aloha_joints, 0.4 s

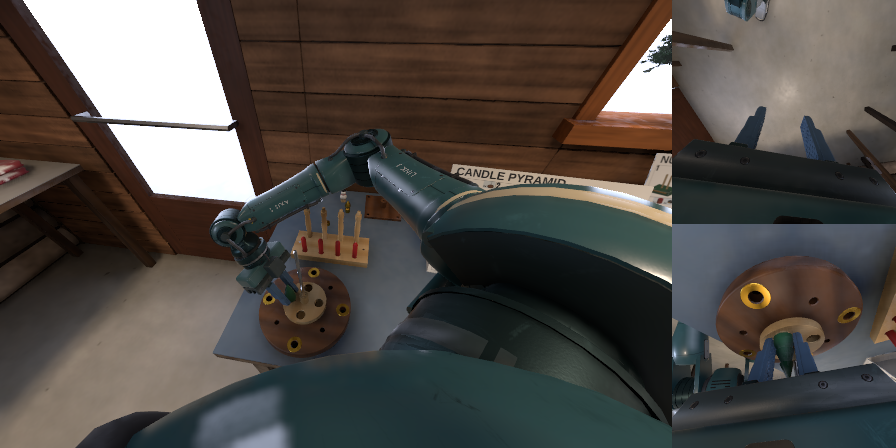R joints 83 29 -108 93 -78 92 39, 366 -159 59, -45 -20 -87, 39 -92 0, 26. L joints 25 105 -17 110 107 -94 26, 328 469 284, 0 0 -100, -20 98 0, 50. Torso joints 394. Base. Head -43 43. Camera 90 -56 547, 53 -49 -69, -68 -73 0
[0.441, 1.839, -0.291, 1.921, 1.861, -1.639, 0.460, 0.45, 1.454, 0.513, -1.889, 1.618, -1.362, 1.598, 0.685, 0.24, 0.394, 0.000, 0.000, 0.000, -0.749, 0.758]

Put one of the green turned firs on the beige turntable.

[0.440, 1.839, -0.290, 1.921, 1.860, -1.640, 0.460, 0.45, 1.450, 0.510, -1.890, 1.613, -1.364, 1.596, 0.683, 0.37, 0.394, 0.000, 0.000, 0.000, -0.749, 0.758]
